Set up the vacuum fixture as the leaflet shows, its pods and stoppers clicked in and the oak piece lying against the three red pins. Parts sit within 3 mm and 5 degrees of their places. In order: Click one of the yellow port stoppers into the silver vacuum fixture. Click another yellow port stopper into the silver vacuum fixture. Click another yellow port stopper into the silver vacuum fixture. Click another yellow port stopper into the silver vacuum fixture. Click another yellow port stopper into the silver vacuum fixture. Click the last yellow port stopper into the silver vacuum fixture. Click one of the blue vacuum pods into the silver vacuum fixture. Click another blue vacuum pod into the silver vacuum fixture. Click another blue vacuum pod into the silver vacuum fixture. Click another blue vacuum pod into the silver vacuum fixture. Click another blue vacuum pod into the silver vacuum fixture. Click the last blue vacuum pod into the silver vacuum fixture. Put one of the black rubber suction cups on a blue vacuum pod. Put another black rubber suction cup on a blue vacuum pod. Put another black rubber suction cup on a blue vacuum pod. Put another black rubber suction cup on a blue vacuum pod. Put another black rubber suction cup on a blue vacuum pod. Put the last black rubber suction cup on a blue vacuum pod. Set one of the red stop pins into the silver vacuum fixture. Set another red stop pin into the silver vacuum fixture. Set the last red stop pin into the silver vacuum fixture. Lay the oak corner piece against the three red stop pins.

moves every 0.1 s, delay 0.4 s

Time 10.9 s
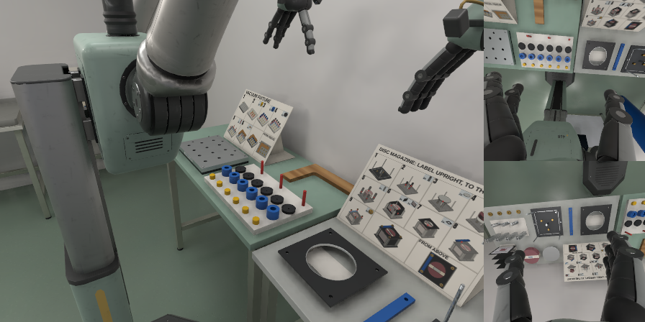C526 R578526355500600500450500587126t500425645i523574647m500574647r477574647e504458342 L534514472500600500550500413126t500576645i523402633m500426647r477402633e454453482

L486520511500498500500t500491500m500509500
L483527514500496500500t500490500m500510500
L479534517500495500500t500490500m500510500
L477539518500494500500t500492500m500510500
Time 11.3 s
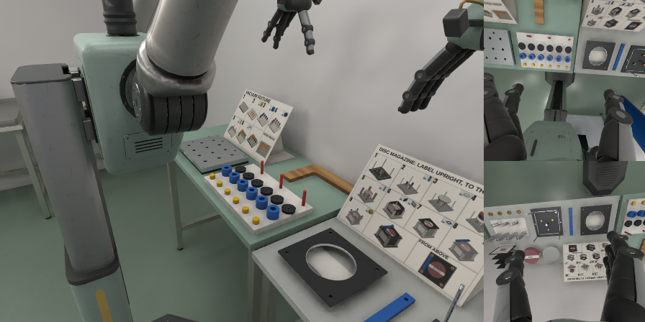C526 R578526355500600500450500587126t500425645i523574647m500574647r477574647e504458342 L534514472500600500550500413126t500576645i523398629m500426647r477398629e454453483

L475543519500493500500t500493500m500511500
L475543519500492500500t500494500m500511500
L475542520500491500500t500494499m500511500
L475541520500491500500t500493499m500511500
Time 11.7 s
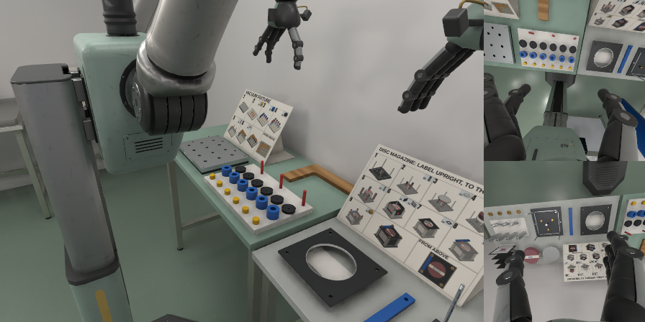C526 R578526355500600500450500587126t500425645i523574647m500574647r477574647e504458342 L528527478500600500554500416107t500564646i523398629m500439647r477398629e452454501

L474543521500491499500t500492499m500511500
L475542520500490499500t500492500m500512500
L476541519500489500500t500491500m500512500e494519526
L476541519500489500500t500491500m500512500e495519524
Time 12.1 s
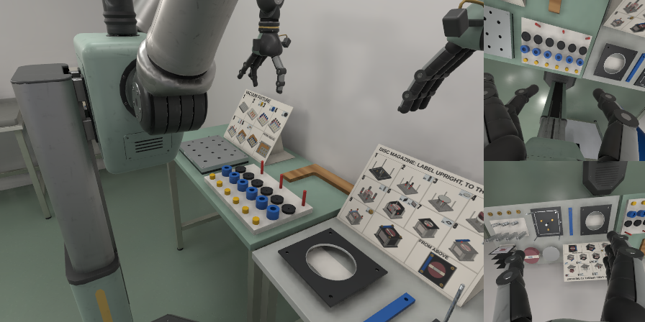C526 R578526355500600500450500587126t500425645i523574647m500574647r477574647e504458342 L518546486500600500564501423086t500556646i523398629m500452647r477398629e450462521

L476541519500489500500t500491500m500505500e495521524
L475543518500489500500t500491500m500505500e495523524
L475543518500489500500t500490500e495524522
L476542518500489500500t500489500e495524521
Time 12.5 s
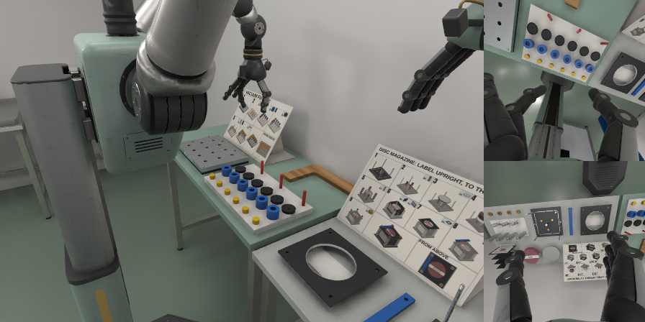C526 R578526355500600500450500587126t500425645i523574647m500574647r477574647e504458342 L507565495500600500575500434064t500548645i523398629m500466647r477397629e447471535

L475543519500490500500t500498500m500505499e494526520
L474543520500490500500t500491498i500504503m500516495r500504503e492529521
L474542520500491500500t500498500i500499500m500499500r500499500e489538525
L475542520500492500500t500498500i500499499m500496501r500499499e485546527
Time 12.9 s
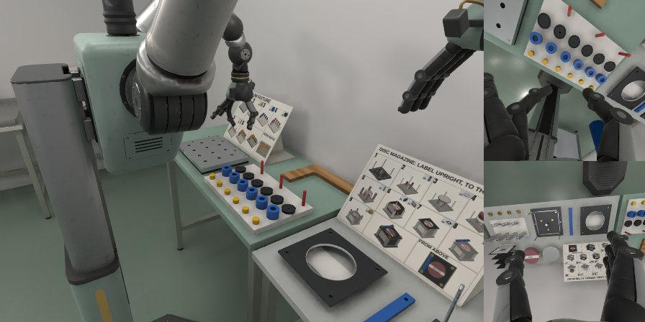C526 R578526355500600500450500587126t500425645i523574647m500574647r477574647e504458341 L498583503500600500585500447047t500538645i523398629m500473647r477397629e444480546

L475542520500492500500t500498500m500492502e482548524
L475542520500493499500t500497500e478548520
L475541519501494499500m500498500e476542516
L475540519501494500500e474541513
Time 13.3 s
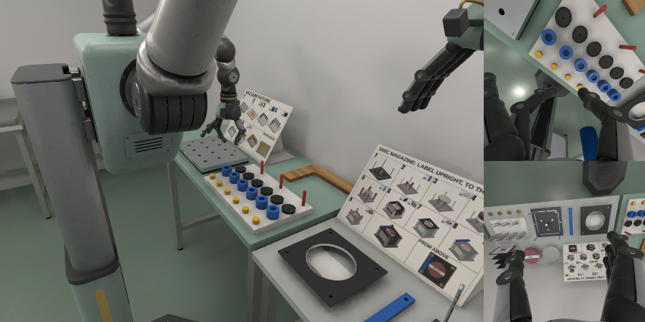C526 R578526355500600500450500587126t500425645i523574647m500574647r477574647e504458341 L489600510500600500591500459031t500531645i523399631m500482645r477399631e440494556

L479534516500496500500e477532509
L484528513e480526506
L490521507e488522503
L494516504
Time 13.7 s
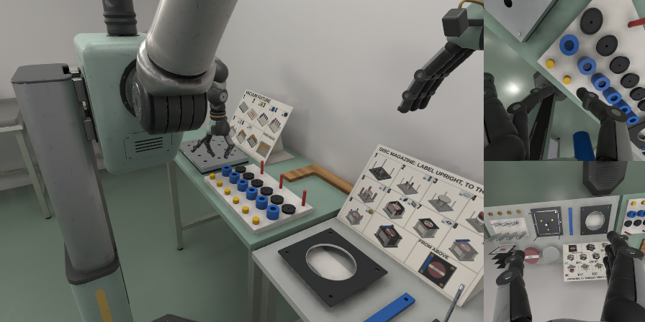C526 R578526355500600500450500587126t500425645i523574647m500574647r477574647e504458342 L477621520500600500595500470036t500528645i523398629m500475646r477398629e430514565

L499507501
L499502500
hold
hold
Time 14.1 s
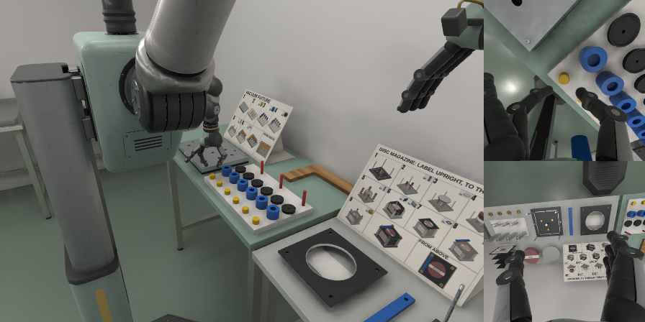C526 R578526355500600500450500587126t500425645i523574647m500574647r477574647e504458341 L470634526500600499596500474036t500528645i523398629m500474646r477398629e422526568

hold
hold
hold
L499498500
hold
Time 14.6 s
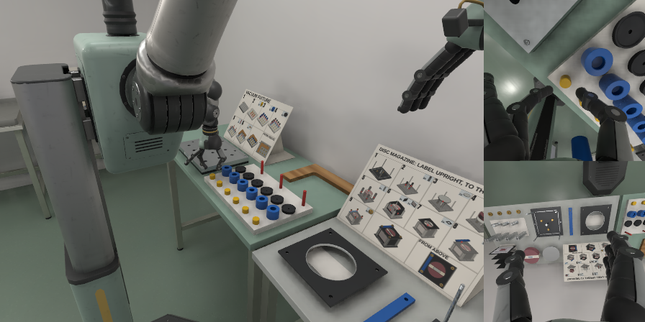C526 R578526355500600500450500587126t500425645i523574647m500574647r477574647e504458342 L470637526500600500596500473036t500528645i523398629m500474646r477398629e421528568

L499499499
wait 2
L500506499
L500512499
L500516499
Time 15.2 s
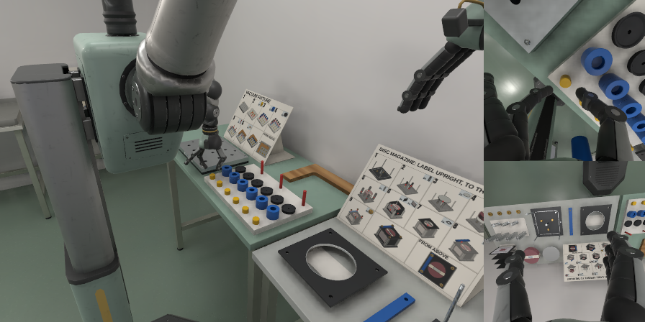C526 R578526355500600500450500587126t500425645i523574647m500574647r477574647e504458342 L470636526500600500596500474036t500528645i523398629m500474646r477398629e421528568

L500517499
L499513499
L498508499t500499500m500501500
L499505500t500496500m500505500
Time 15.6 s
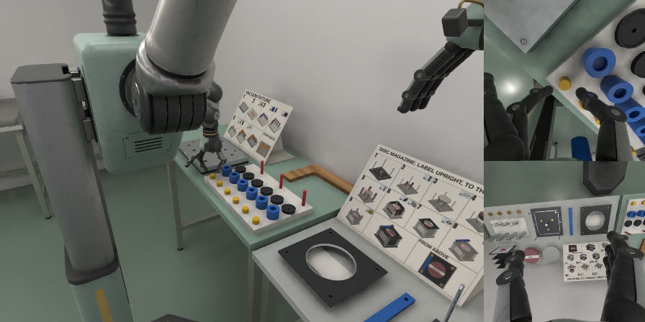C526 R578526355500600500450500587126t500425645i523574647m500574647r477574647e504458342 L470640526500600500596500474036t500528645i523398629m500474646r477398629e422529568

hold
L499500500t500496500m500505500
Lt500496500m500505500
Lt500496500m500504500
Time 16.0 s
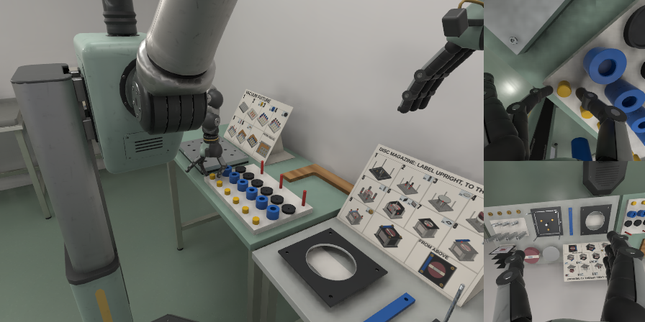C526 R578526355500600500450500587126t500425645i523574647m500574647r477574647e504458342 L470645525500600500596500474035t500528645i523398629m500474646r477398629e424532567

Lt500496500m500505500
Lt500496500m500505500
L499498500t500498500m500504499
L499493500t500493497i500504503m500512495r500504503
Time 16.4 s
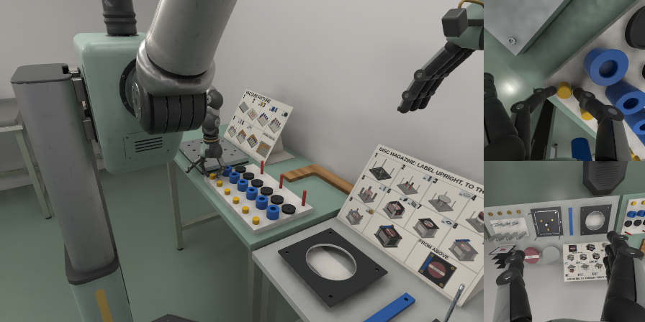C526 R578526355500600500450500587126t500425645i523574647m500574647r477574647e504458342 L470646525500600500596500474024t500523645i523398629m500481646r477398629e424533567

L499487500t500487495i500506505m500520491r500506505
L498479504t500486494i500506505m500521490r500506505
L497474510t500485495i500506505m500522491r500506505
L494478526i500506505r500506505
L491485541i500507505r500507505
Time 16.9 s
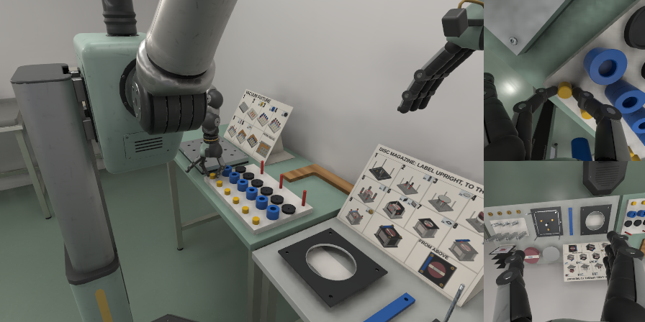C526 R578526355500600500450500587126t500425645i523574647m500574647r477574647e504458342 L470645525500600500596500474021t500521645i523398629m500483647r477398629e424532567

L489492549500499500500t500486495i500507504r500507504e467493500
L489498550i500507504m500522490r500507504
L490499550i500507504r500507504
L490499549i500507504r500507504
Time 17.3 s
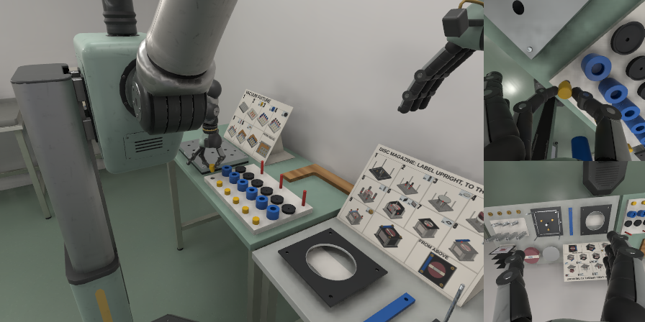C526 R578526355500600500450500587126t500425645i523574647m500574647r477574647e504458342 L469635531500600500596500473018t500520644i523406636m500484646r477406636e416528568

L490499549i500507504r500507504
L490499550501500501500
L490500550
L490500549
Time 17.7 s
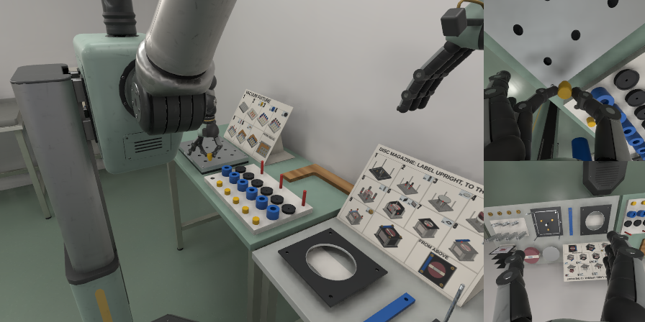C526 R578526356500600500450500587126t500425645i523574647m500574647r477574647e504458342 L465633553500600499597499474018t500519644i523414641m500484646r477414641e402526568

L490500548
L491501545
L493504538
L494506529
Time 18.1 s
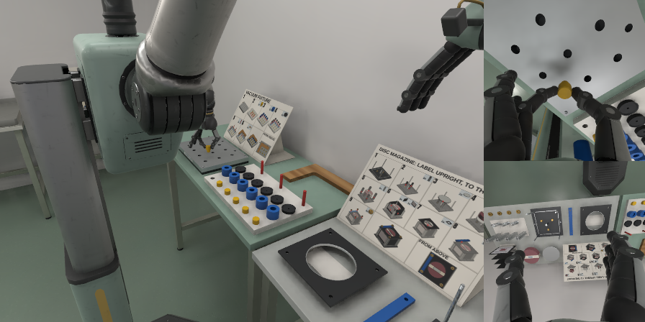C526 R578526355500600500450500587126t500425645i523574647m500574647r477574647e504458342 L461633575499600499597500474018t500519644i523421645m500484646r477421645e397527568

L496508516
L498508507
L499505502
hold
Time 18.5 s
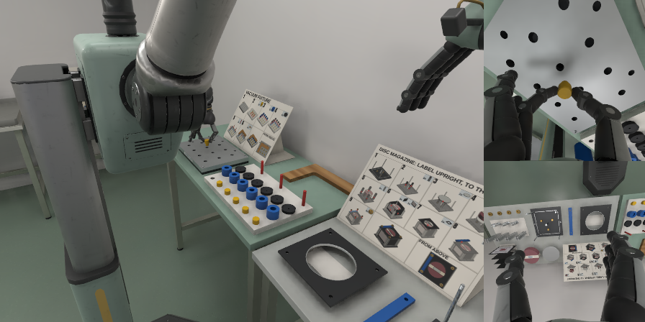C526 R578526356500600500450500587126t500425645i523574647m500574647r477574647e504458342 L457635595499600499597500474018t500519644i523421645m500484646r477421645e398528568

hold
hold
hold
L500499498
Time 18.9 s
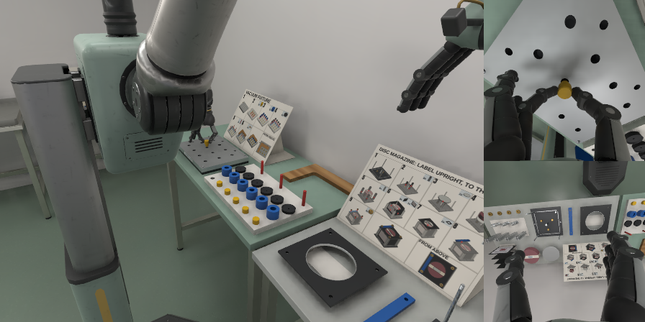C526 R578526356500600500450500587126t500425645i523574647m500574647r477574647e504458342 L456638600499600500597501474018t500519644i523421645m500484646r477421645e401529568

hold
hold
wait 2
L499499500501500500500
L499501500
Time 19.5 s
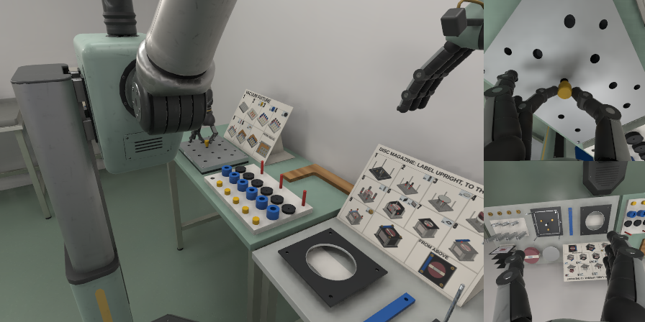C526 R578526356500600500450500587126t500425645i523574647m500574647r477574647e504458342 L456638600499600500597501474018t500519644i523421645m500484646r477421645e401529568

L499503500
L499505500
L499505499
L499505499
L499505499
L499506499
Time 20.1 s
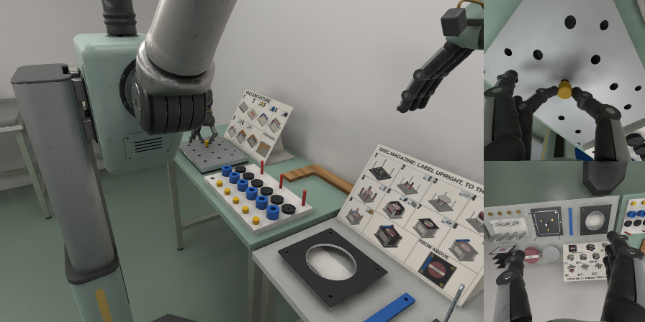C526 R578526356500600500450500587126t500425645i523574647m500574647r477574647e504458342 L456639600499600501597501474018t500519644i523421645m500484646r477421645e401529568

L499505500
L499505500
L499505499
L499505499
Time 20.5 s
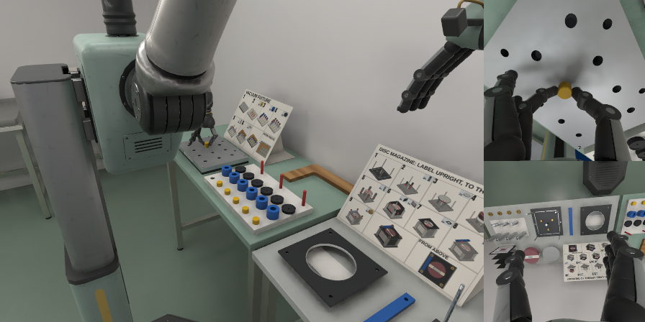C526 R578526355500600500450500587126t500425645i523574647m500574647r477574647e504458342 L456641600499600501597501474018t500519644i523421645m500484646r477421645e402530568

hold
hold
hold
L499503499t500493498m500511496
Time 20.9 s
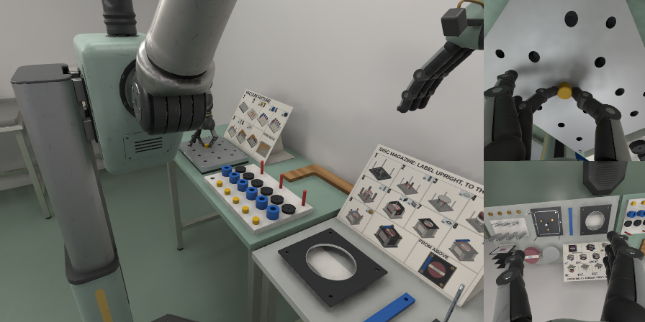C526 R578526356500600500450500587126t500425645i523574647m500574647r477574647e504458342 L456643600499600501597501474018t500519644i523421645m500484646r477421645e403531568

L498501500t500501500m500501500
Lm500500501
Lt500501500m500499500
Lt500501500
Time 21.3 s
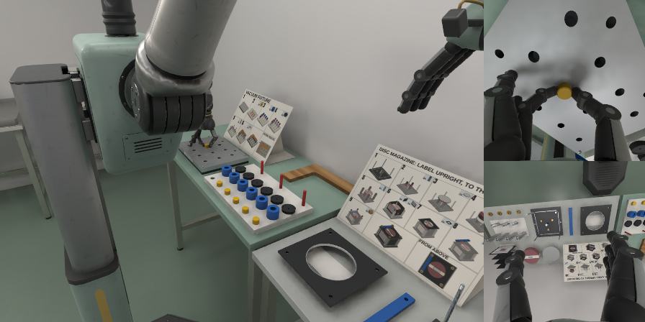C526 R578526355500600500450500587126t500425645i523574647m500574647r477574647e504458342 L456644600499600501597501474018t500519644i523421645m500483646r477421645e403531568

L499500499t500501500
Lt500505500i500498499m500495500r500498499
L499499499t500508500i500488493m500492500r500488493
L499493498t500509500i500486492m500493500r500486492
L501487495t500509501i500486492m500496500r500485491
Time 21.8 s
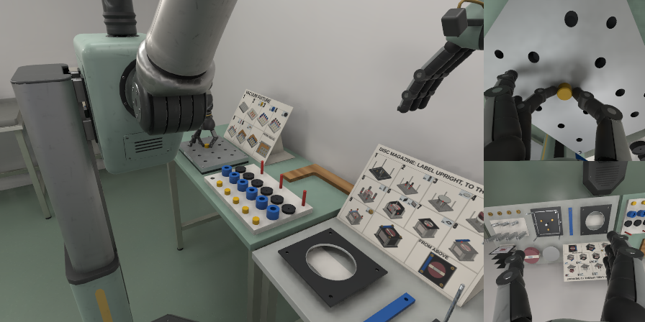C526 R578526355500600500450500587126t500425645i523574647m500574647r477574647e504458342 L456644600499600501597501474022t500521644i523421645m500481646r477421645e403531568

L504488484t500502500i500487491m500499500r500487491
L506491471t500499500i500490492r500491493
L509493460r500494495
L511494453
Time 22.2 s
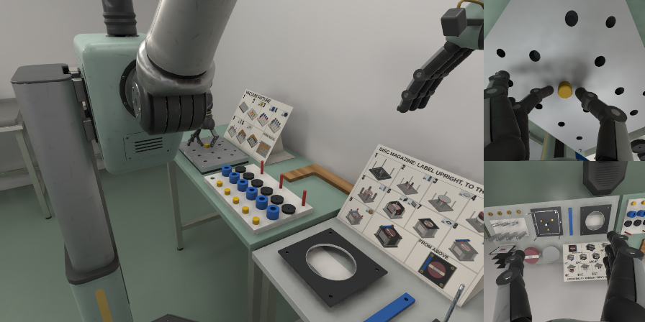C526 R578526356500600500450500587126t500425645i523574647m500574647r477574647e504458342 L456642600499600501597501474036t500528644i523410639m500474646r477410639e402531568

L512494450
L512494450i500499499r500499499e507497501
L512494451e511496501
L511494451e513498502
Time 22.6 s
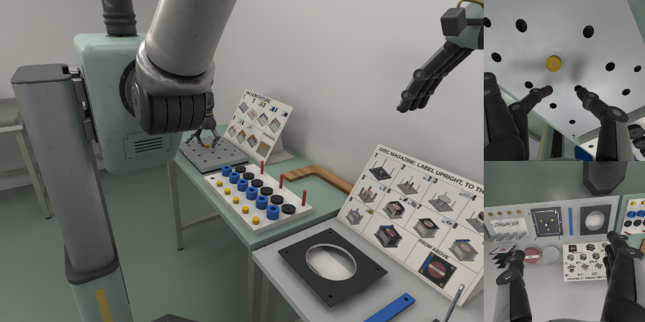C526 R578526356500600500450500587126t500425645i523574647m500574647r477574647e504458342 L460639586499600501597501474037t500529644i523399630m500474646r477399630e399529568

L511495450499500500500e517499501
L512494450e521499502
L513495450r500498498e526499502
R499500499 L512497452e530501501
